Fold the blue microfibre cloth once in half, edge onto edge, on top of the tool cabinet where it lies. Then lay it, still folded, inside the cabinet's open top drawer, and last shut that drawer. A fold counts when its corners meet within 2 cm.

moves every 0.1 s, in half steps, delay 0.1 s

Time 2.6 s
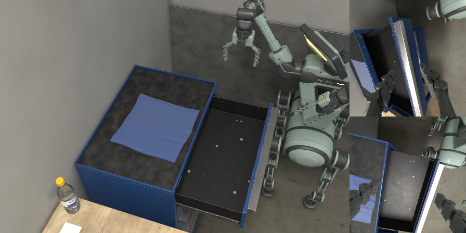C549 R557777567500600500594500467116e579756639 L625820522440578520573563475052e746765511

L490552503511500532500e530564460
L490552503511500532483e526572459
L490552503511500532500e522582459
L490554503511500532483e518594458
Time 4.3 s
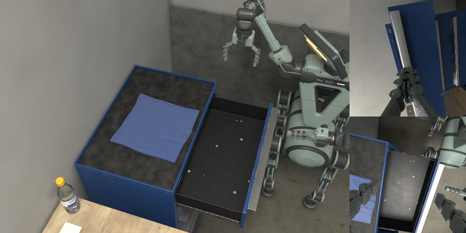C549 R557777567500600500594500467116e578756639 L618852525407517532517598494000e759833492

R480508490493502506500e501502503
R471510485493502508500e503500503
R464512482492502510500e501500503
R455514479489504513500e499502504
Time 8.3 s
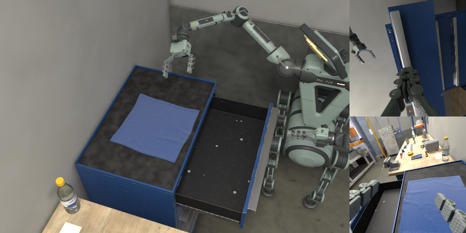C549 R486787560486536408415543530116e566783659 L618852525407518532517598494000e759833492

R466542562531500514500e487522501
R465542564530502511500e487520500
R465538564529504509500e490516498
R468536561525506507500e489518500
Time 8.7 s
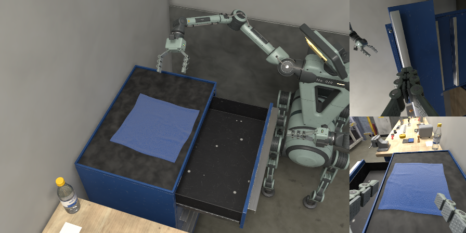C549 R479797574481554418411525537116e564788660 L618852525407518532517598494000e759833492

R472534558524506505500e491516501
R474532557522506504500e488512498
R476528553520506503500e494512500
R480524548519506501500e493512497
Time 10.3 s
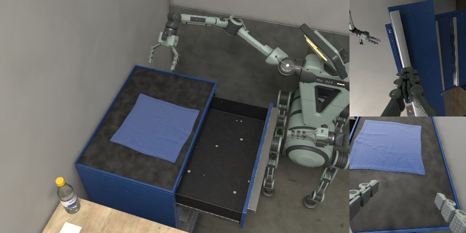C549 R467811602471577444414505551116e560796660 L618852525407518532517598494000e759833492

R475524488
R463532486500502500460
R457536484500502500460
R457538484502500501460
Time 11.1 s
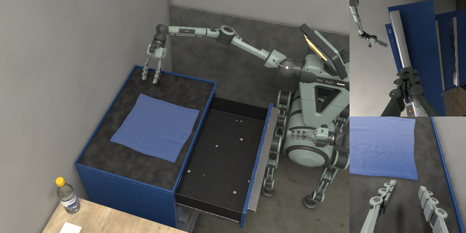C549 R451825595472578444414506551045e549802647 L618852525407518532517598494000e759832492

R491506496
R496500499499500502500
hold
hold
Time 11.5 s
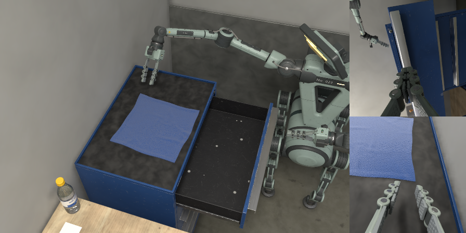C549 R450826595471578444414505551036e547803644 L618852525407518532517598494000e759833492

R492504493499500502500
R483510483497500503500
R472518472495500502500
R463522467494500504500
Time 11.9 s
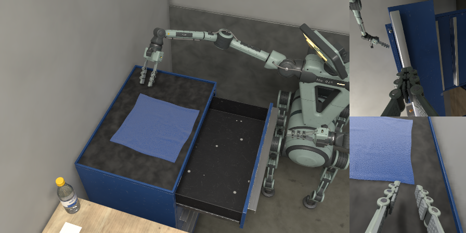C549 R447827592470576443414505551036e546804643 L618852525407518532517598494000e759833492

R465530468494500504500
R470532472495500502500
R475530476
R484528481
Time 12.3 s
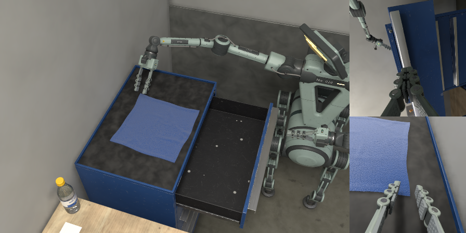C549 R440834585469574440414506551036e542806633 L618852525407518532517598494000e759832492

R492524488499500502500
R495516496
R498508499
hold
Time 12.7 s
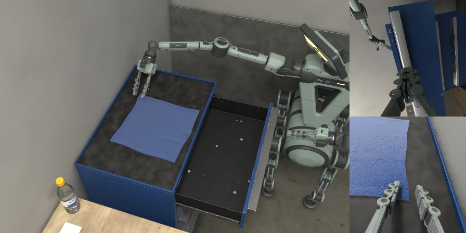C549 R438838583469573439414505551036e541807630 L618852525407518532517598494000e759833492

R498506499
hold
hold
R503506499500500500492
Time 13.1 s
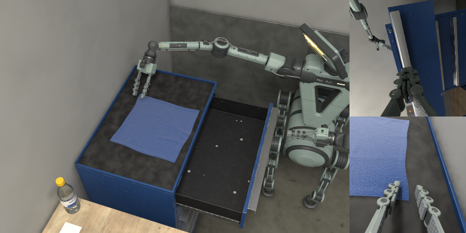C549 R438838583468573439414505551036e541807630 L618852525407518532517598494000e759833492

R505508498500500500485
R506508496
R506508496503500499477
R506506496
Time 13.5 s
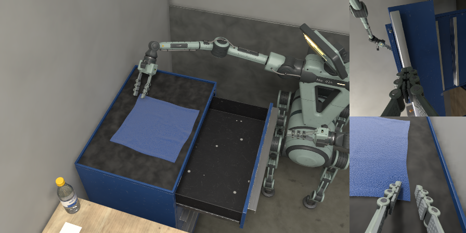C549 R439838582468572439414505551032e541809632 L618852525407517532517598494000e759833492

R506508496503500499472
R507508494e502518511
R508506495 L500500500
hold
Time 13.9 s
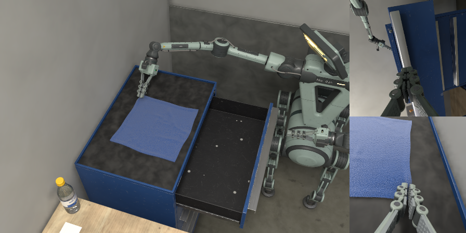C549 R441838581468573439414505551004e542811634 L618852525407518532517598494000e759833492

hold
hold
R502500501
R503492499
R505476498
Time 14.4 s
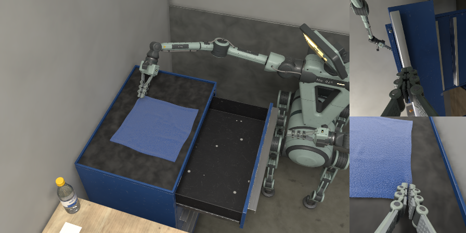C549 R441838581468573439414505551004e542811635 L618852525407518532517598494000e759833492

R512458496503498499500
R522444491
R531438486505496498500
R543440482508494497500
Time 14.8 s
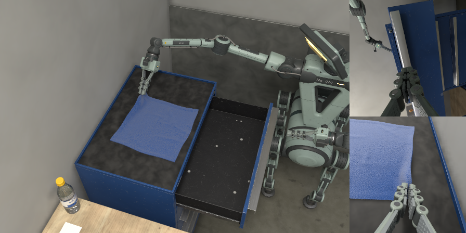C549 R444830580469574440414505550004e543806635 L618852525407518532517598494000e759833492

R554442476508492495500
R560446476510492495500
R566452472510490495500
R573458470513490494500
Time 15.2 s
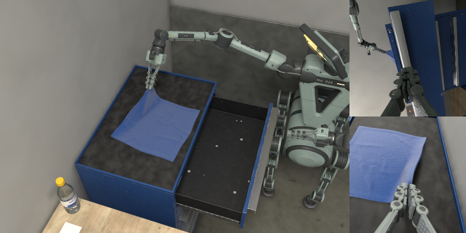C549 R455816575474579445411504546004e546797637 L618852525407518532517598494000e759833492

R577466467513488494500
R582478465513488494500
R584492465515488495500e514486514
R578504468515488495500
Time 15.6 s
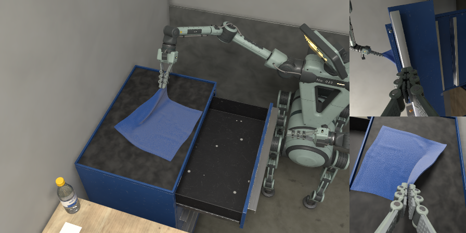C549 R472809567481585451408503540004e550790639 L618852525407518532517598494000e759833492

R571510471513488494500
R551510479508492497500
R530508488503496497500
R513506494
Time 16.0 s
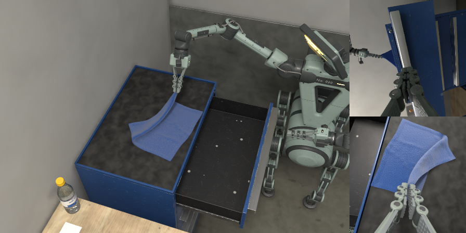C549 R487810561487590459406501533004e552787641 L618852525407518532517598494000e759833492

R503502499501498498500
R500500500
hold
hold
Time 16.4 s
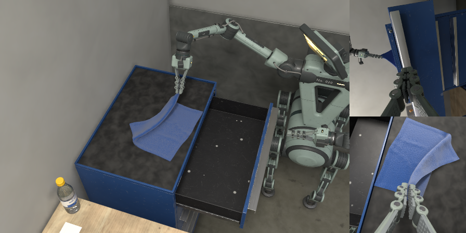C549 R489811560488591459405502532004e552787641 L618852525407518532517598494000e759833492

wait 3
R508504495502498501500
R519510490
R534520485504496500500
R546528479510494497500
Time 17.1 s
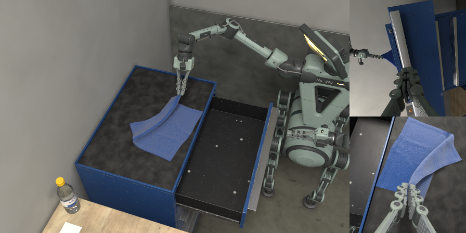C549 R492812559488591460405501531004e552788642 L618852525407518532517598494000e759833492

R550536476510494497500
R550540476507494498500
R546544479507494498500
R541546481507494498500
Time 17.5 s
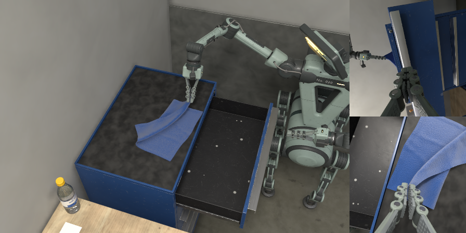C549 R503821554491594466404500527004e553788643 L618852525407518532517598494000e759833492

R534546485507496498500
R528544489505496498500
R522538491503496499500
R515532493503498499500
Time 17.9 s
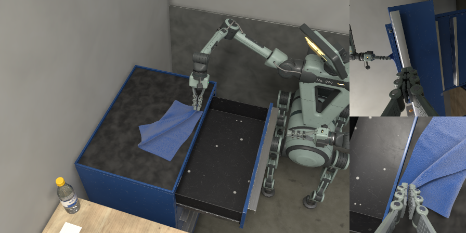C549 R510831550493595470403500524004e552789643 L618852525407518532517598494000e759833492

R510522497
R504514500500498500520
R502506501500498500500
hold
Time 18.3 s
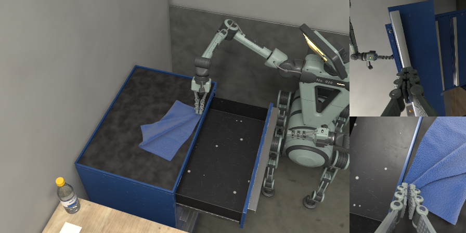C549 R512835550493595471403500523004e552791644 L618852525407518532517598494000e759833492

hold
hold
hold
hold
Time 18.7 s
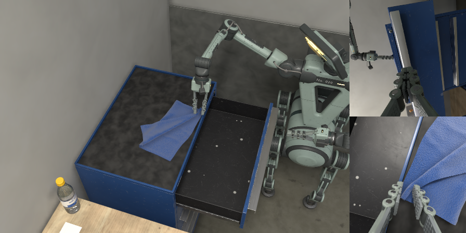C549 R512835550493596471403500523024e552791644 L618852525407518532517598494000e759833492

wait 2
R503500499500500500507
R505498498500500500523
R510490497
R513482499500500500525
R511464504
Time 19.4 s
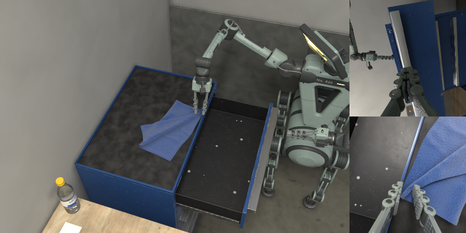C549 R513834549493596471403500523027e552790644 L618852525407518532517598494000e759833492

R503448510500502500511
R474450505496512500500
R445462498493522502497
R425478495491528501500
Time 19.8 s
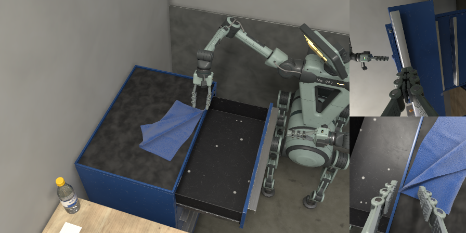C549 R512825551492595470404500527049e553786643 L618852525407517532517598494000e759833492

R417488494489530502495
R413494493488532504500
R411496492488534504500
R414500491489534507500
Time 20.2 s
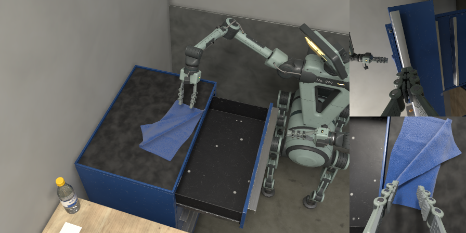C549 R494821550484593466412502548044e552785638 L618852525407518532517598494000e759833492

R414502491488534508496
R412504490488532508500
R412508490490532509500
R416510492490532509500
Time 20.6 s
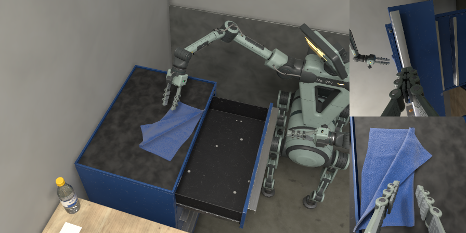C549 R475821548471589464427504568040e550784631 L618852525407518532517598494000e759833492

R422512492490530509500
R441510493493524508500
R462506494495516507497
R482502497
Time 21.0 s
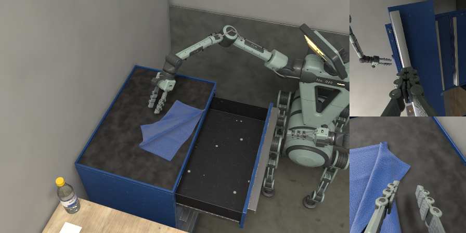C549 R459824546459585466443505582040e547784622 L618852525407518532517598494000e759832492

hold
hold
hold
hold
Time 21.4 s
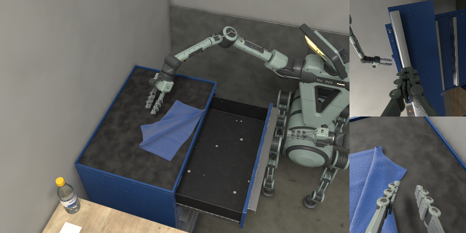C549 R456824546457584467445505584037e547784621 L618852525407518532517598494000e759833492

hold
R495506492
R486514480501498498500
R477524466503496497500
R471534457503496497500
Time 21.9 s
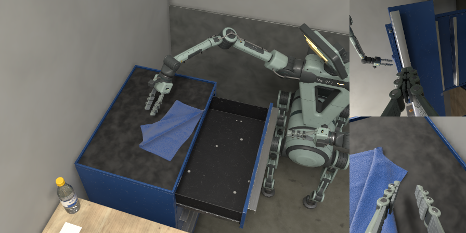C549 R455826544457584467445505583037e547785617 L618852525407518532517598494000e759833492

R471540457
R473540464501498498500
R477536476
R484530485
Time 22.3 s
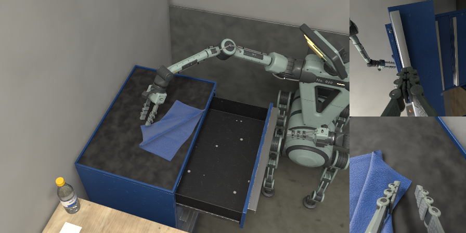C549 R449834535460586468443505582037e544789601 L618852525407518532517598494000e759832492

R491518495
R496508499499500502493
R499508497
R501508496500500500485
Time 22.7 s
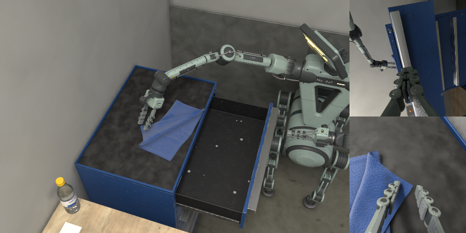C549 R447838533460586467443505582037e543792597 L618852525407518532517598494000e759833492

R502508494
R504508495501500498478
R504508495
R504508495502500501493
